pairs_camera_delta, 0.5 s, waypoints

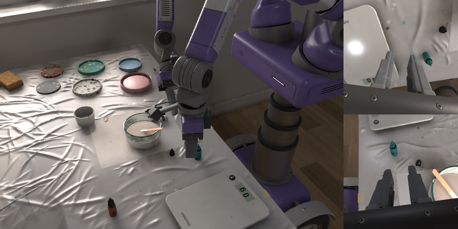R 27 -14 991, 22 96 -18, -93 15 -34, 27. L 49 88 839, 1 79 62, -2 -62 79, 26. Camera 704, -1 -79 -62

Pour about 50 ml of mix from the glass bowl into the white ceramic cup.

R: position x=-73 y=-3 z=+16 rotation rx=+8.6 ry=-12.1 rz=-5.1 grip=-2 | L: position x=+54 y=+42 z=-116 rotation rx=-0.1 ry=+0.0 rz=-0.1
